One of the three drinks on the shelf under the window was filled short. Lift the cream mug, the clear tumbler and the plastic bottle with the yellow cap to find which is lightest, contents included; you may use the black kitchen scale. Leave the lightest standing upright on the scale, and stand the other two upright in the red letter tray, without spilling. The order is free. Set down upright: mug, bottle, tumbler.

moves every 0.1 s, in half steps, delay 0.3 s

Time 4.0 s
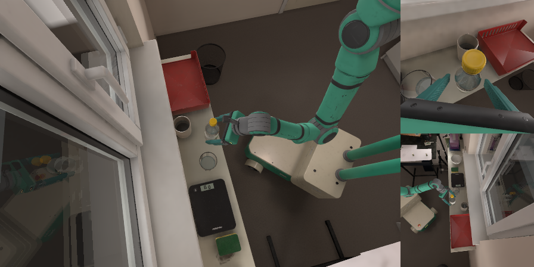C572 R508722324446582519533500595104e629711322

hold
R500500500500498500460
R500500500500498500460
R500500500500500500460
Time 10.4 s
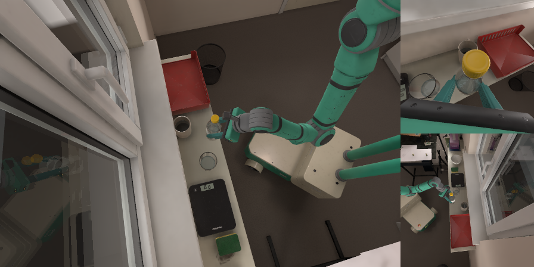C572 R509713322446582517531500595060e625710319

R563490415501482498500e547494506
R555492406501480498500e538492498
R544492401500478500500e530488489
R527494394500476500500e519484477
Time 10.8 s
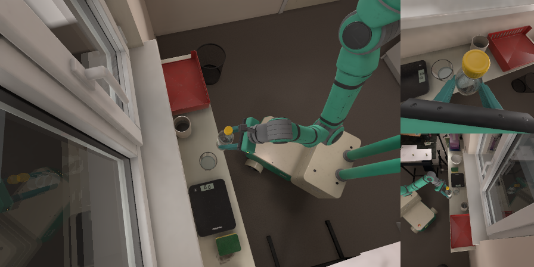C572 R521710308444582513522500598060e635710320

R512494390498476499500
R496496389498476499500e475494477
R485498391499476502500e447508492
R475502394499476502500e436508494
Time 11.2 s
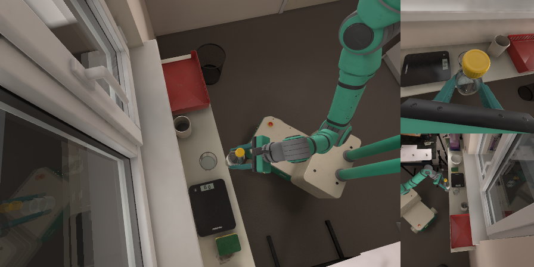C572 R529709286443582504505499600060e641707318

R471504393497476500500e438500483
R467506395497478500500e452488468
R466508397497480500500e457484464
R466510402497484500500
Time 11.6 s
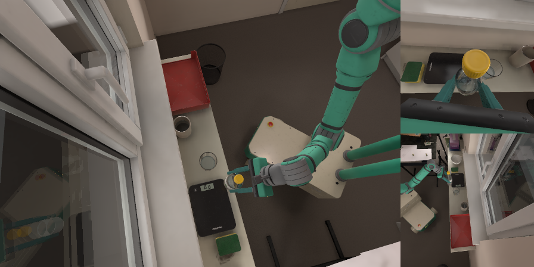C572 R525709262443582494489499599060e632706313

R466514414499490502500
R472514429499494502500
R478516448
R488520472e497492490
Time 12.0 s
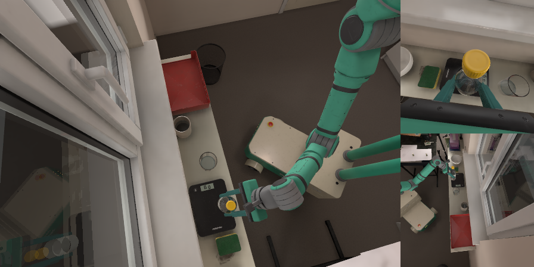C572 R518711241445582487476500597060e623703305

R495520489e502500501
R500516497e503506507
R500512500e501504506
hold
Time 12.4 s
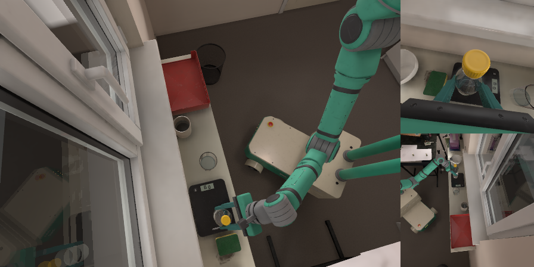C572 R514716231445582486475500597060e620699299

R499502502500500500514
R499500502500500500513
hold
hold
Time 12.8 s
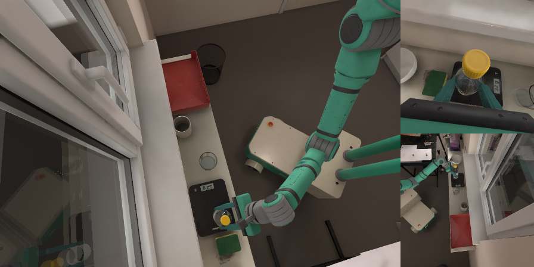C572 R514718231444582486475500597061e620699300

hold
hold
R500502500500500500460
R500500500500500500460
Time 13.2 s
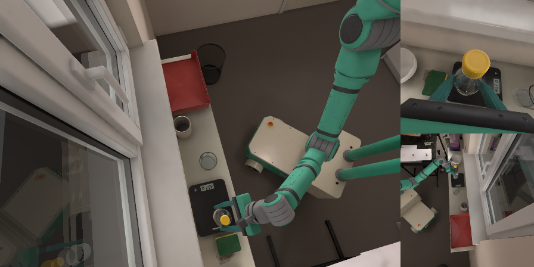C572 R514718231444582486475500597073e620699300

R500500500500500500490
R500500500500500500490
R500496500500500500490
R500488500500500500490
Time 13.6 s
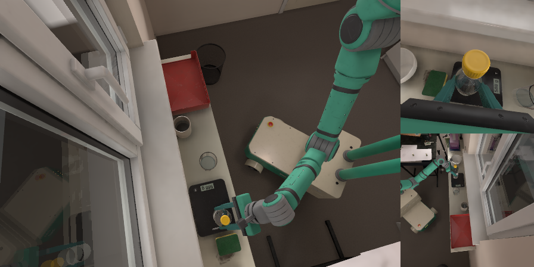C572 R514718231444582485475500597059e620699300

R500474500
R500464500
R502462501
R502466501
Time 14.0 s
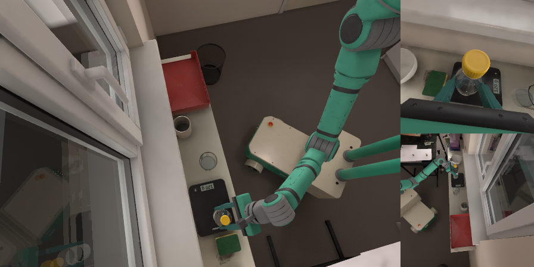C572 R514717231445582486475500597059e620699300

R500478500e504490488
hold
R500496500
hold
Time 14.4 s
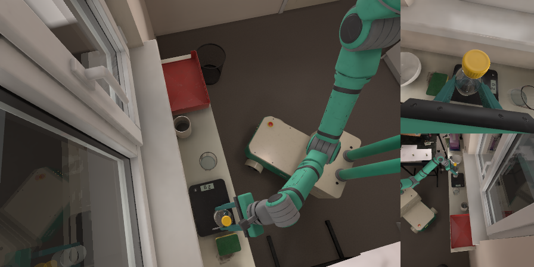C572 R514710231445582486475500597059e619697297

hold
R500496500e491504506
Re473514517
Re459520527
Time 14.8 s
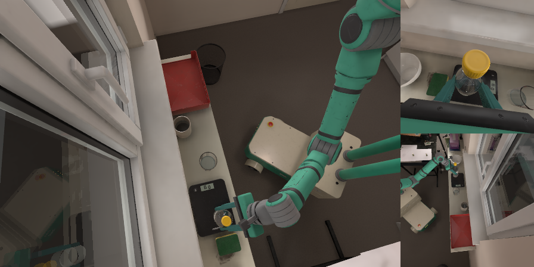C572 R514710231445582486475500597059e620696296

Re456520530
Re459518527
Re460514525
Re460512525
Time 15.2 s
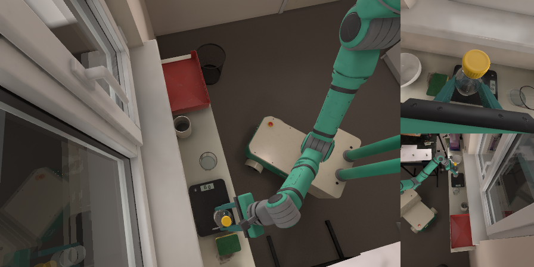C572 R514709231444582486475500597059e615699299

Re460510525
Re461508524
Re462508522
Re463506520
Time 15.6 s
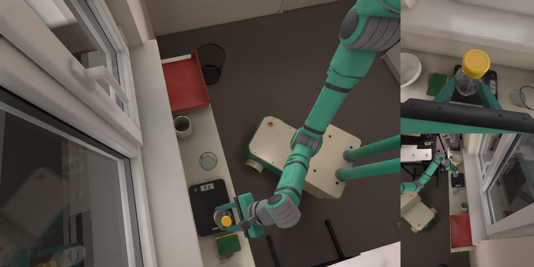C572 R514709231444582486475500597059e606702305

Re463504520
Re463502520
Re464502519
Re464500519
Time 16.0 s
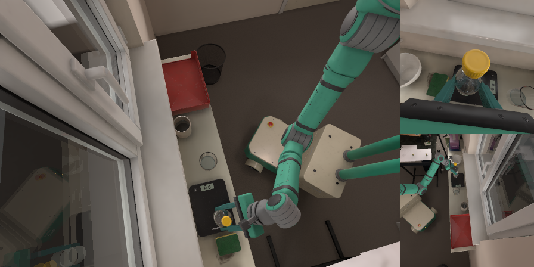C572 R514709231444582486475500597059e598704310

Re463500518
Re463498518
Re463496518
Re460496518
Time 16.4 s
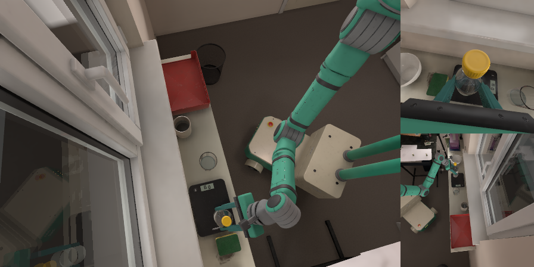C572 R514710231444582486475500597059e590704314

Re460494518
Re460492518
Re458490517
Re458488517
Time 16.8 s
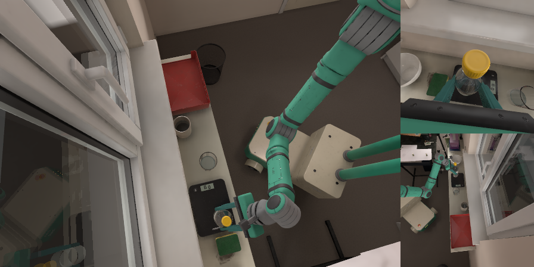C572 R514710231444582486475500597059e582704318

Re457488519
Re456486517
Re453482518
Re453480518
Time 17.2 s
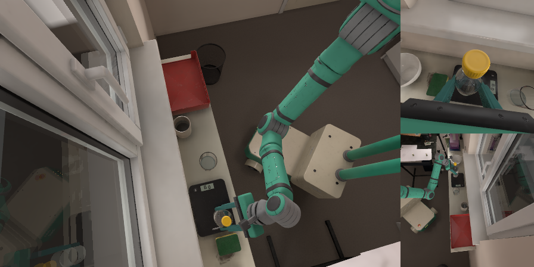C572 R514710231444582486475500597059e573702322

Re451478517
Re451474517
Re448472517
Re447468516
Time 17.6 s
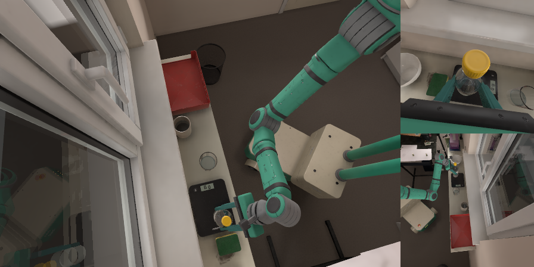C572 R514710231444582486475500597059e564698326

R500496500e448464514
R502494501e448462514
R498484516e453466521
R496470534e467480526
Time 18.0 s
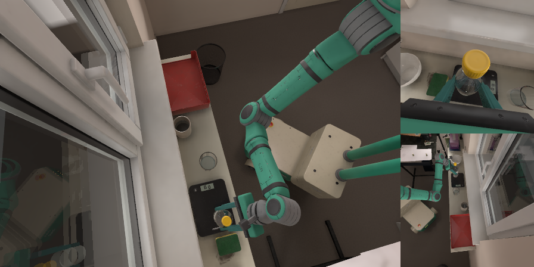C572 R514710231444582486475500597059e553692329

R492458556500502497500
R491452575500506500500
R489450588500508500500e446464565
R490454593500508500500e402412585
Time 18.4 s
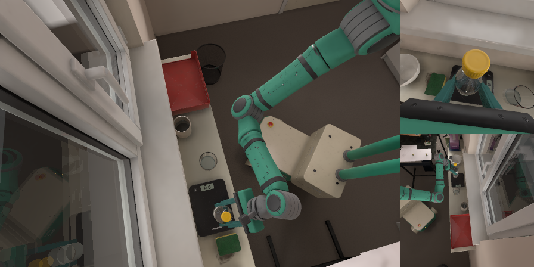C572 R514706236444582485475500597059e544686334

R483458603503508500500e400394596
R485464607504510498500e425408594
R484468609501510498500e450426594
R484472609501510498500e466440596
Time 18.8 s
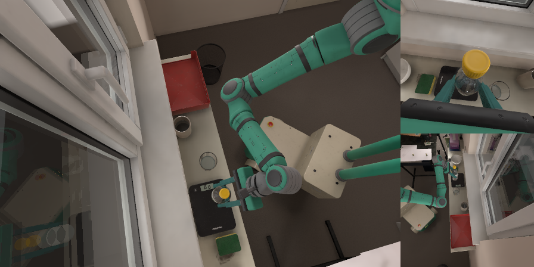C572 R512696255443581487479501598059e533678348

R482476608501512498500e472436601
R479482608501512498500e478430603
R478486610500512500500e485422607
R477488609500514500500e490408611
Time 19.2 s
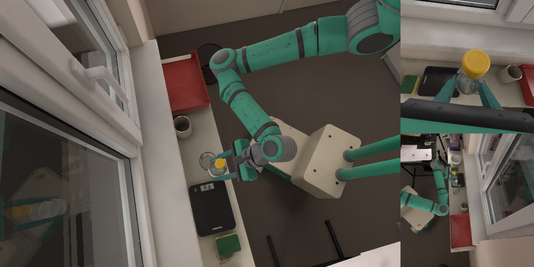C572 R508690278443582492486500599059e521662369

R477492609501514498500e497394608
R475498607501512498500e507384608
R474502609500512500500e521396606
R474504609500514500500e537438603
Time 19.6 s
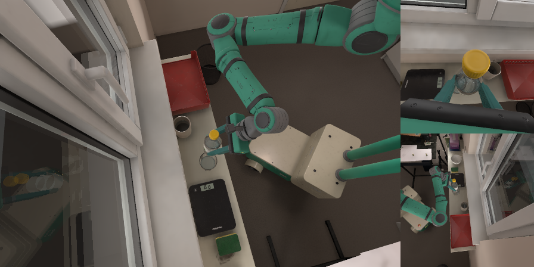C572 R504688301442582497495501600059e517645392

R472506608501514498500
R472510605501512498500
R470514604500512500500
R469516606502512501500
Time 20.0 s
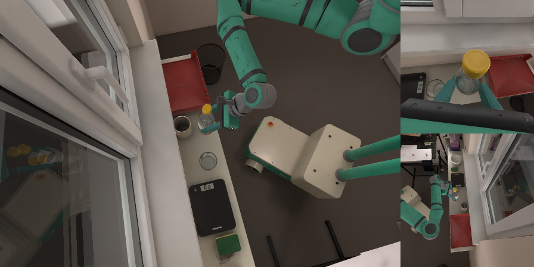C572 R498690324443582502505501600059e522626416

R467518604502512501500
R467520602500512500500
R467524602500512500500e576518566
R465526600500512500500
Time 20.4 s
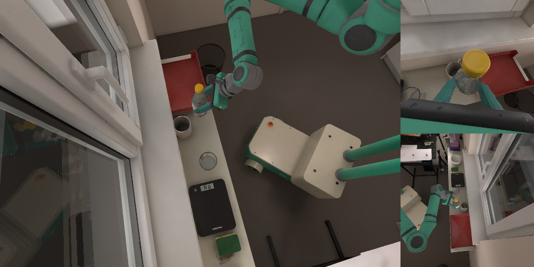C572 R492693347443582508514500599059e536625436

R464526599499510502500
R462526598502508501500
R462528598502508501500
R461530595500510500500
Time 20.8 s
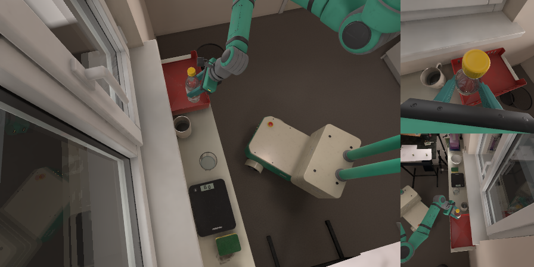C572 R484699369445582512522500598059e551627450

R461532595500508500500
R460534594500506500500
R461536590
R461536583502504501500
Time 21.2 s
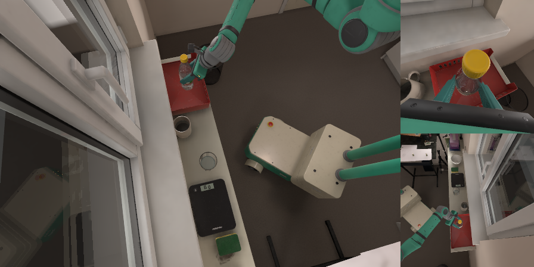C572 R476706390445582516529500596059e564627458

R466532569502502501500
R474530553
R485526531
R494524513
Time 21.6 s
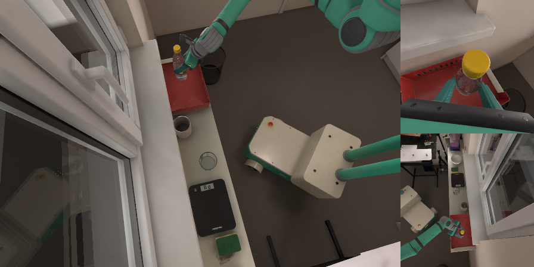C572 R467714409446582518531500595059e571628462

R499518502
R500512500
R500504500
R500502500500500500526
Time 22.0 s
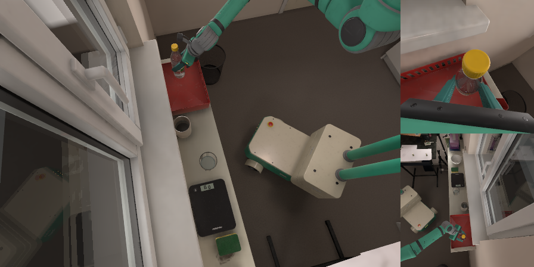C572 R464721415446582518531500595059e572631462

hold
hold
hold
hold
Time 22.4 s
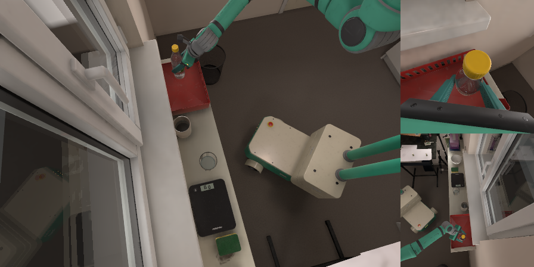C572 R464722415446582518531500595083e572632462

hold
R523486492
R546472484
R558464480
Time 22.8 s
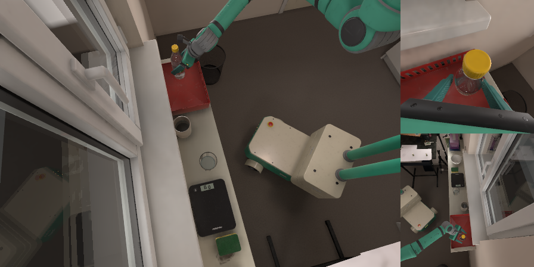C572 R464722415446582518531500595085e572632462

R559464473500498500500
R554464455500494500500
R548464433500490500536
R541466419500486500500
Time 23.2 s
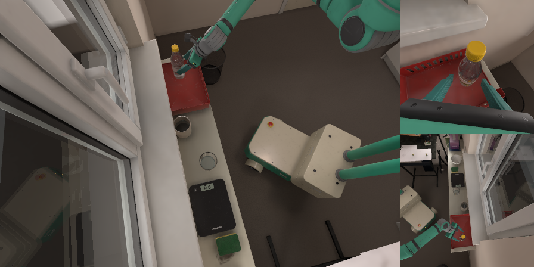C572 R474716411445582518531500595085e577630464

R537470411500484500500
R532474403500482500500
R529476400500480500500
R525482400499478502500
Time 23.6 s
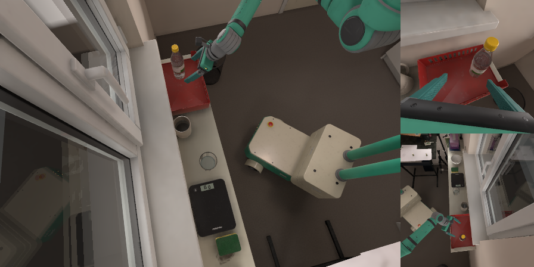C572 R484708397444581513523500597121e578627465

R522486397499478502500
R515492396499478502500
R509498394499480502500
R505506393500480500500
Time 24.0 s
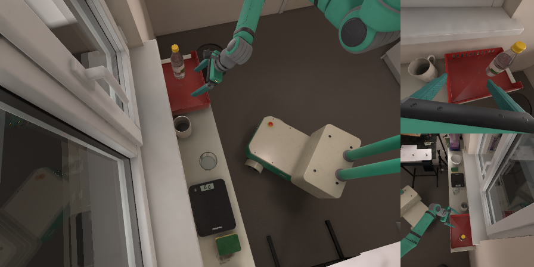C572 R490704375441581504508500600121e568627461

R499512394500480500500
R492520401500484503500
R488526410499486502500
R483528431499490502500
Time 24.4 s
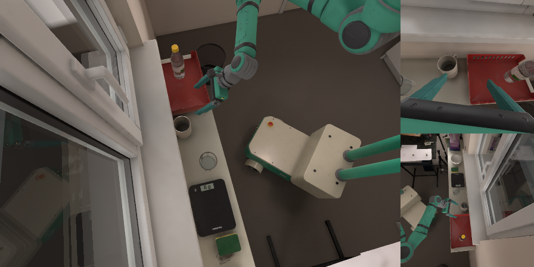C572 R492704352441581496493500600121e553630451

R481526457499492502500
R490516480
hold
R500500500
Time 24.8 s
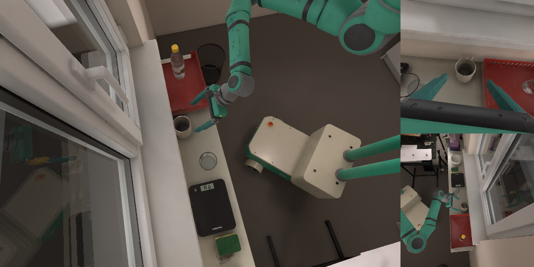C572 R488709335440580490484500599121e541636438

hold
R497502500
R487516498
R472536495
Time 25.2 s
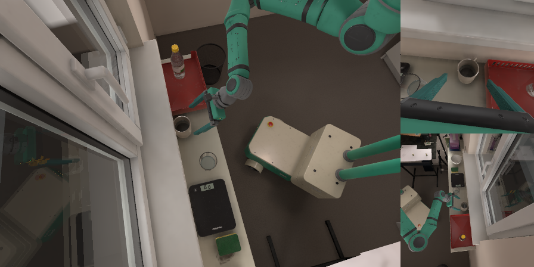C572 R488711334440580489483500598121e539638436

R457556491
R450570491
R450568491e495540477
R456558493500500500500
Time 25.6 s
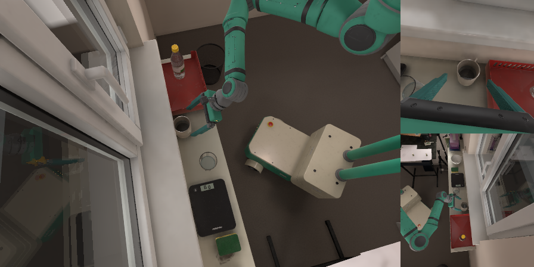C572 R483716333440580489483500598121e539640435

R466544496
R478530497
R490514497
hold
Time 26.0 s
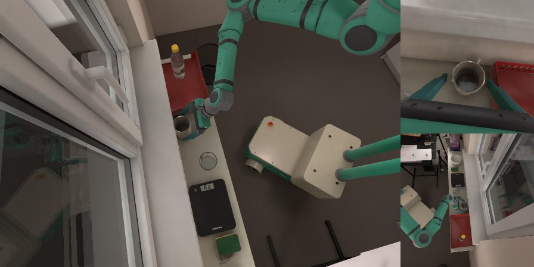C572 R473730331441580490483500599121e538647430

R500500500
R499500502500500500460
R500500500500500500460
R500500500500500500460
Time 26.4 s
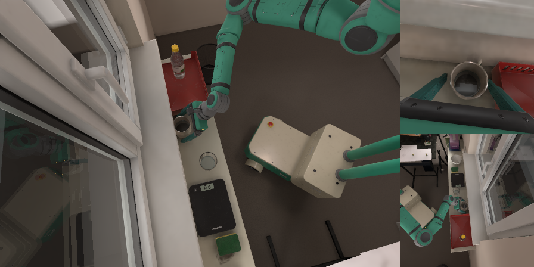C572 R471733331441580489483500598121e537649428

R500500500500500500460
R500500500500500500460
R500500500500500500490
R500500500500500500490
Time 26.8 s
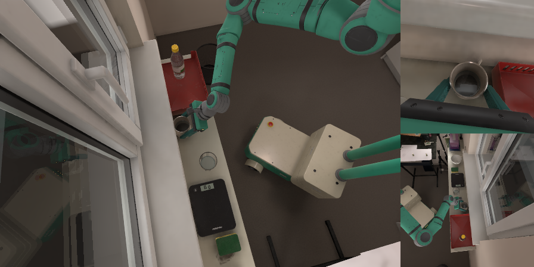C572 R471733331441580489483500598080e537649428

R500500500500500500490
hold
hold
hold
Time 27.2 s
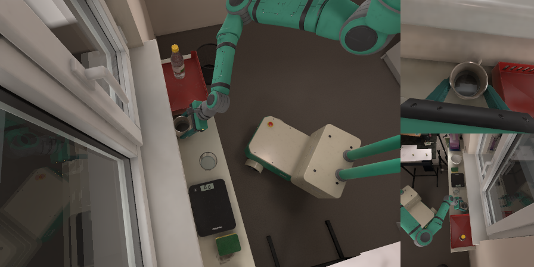C572 R471733331441580489483500598080e537649428

hold
R500490500
R500480500
R499468502
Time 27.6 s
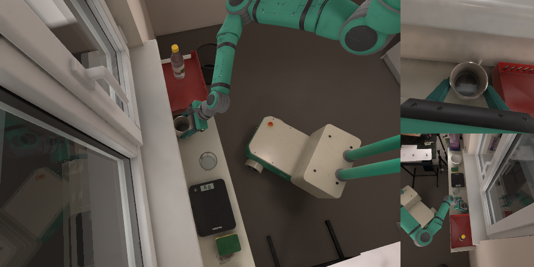C572 R471733331441580489483500598080e537649428

R500462500
R500462500
R500470500
R500482500
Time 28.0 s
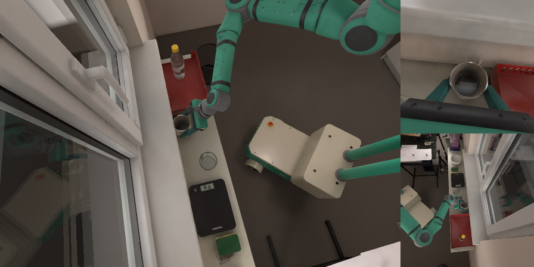C572 R471729331441580489483500598080e537647429

R500492500
hold
hold
R517484497
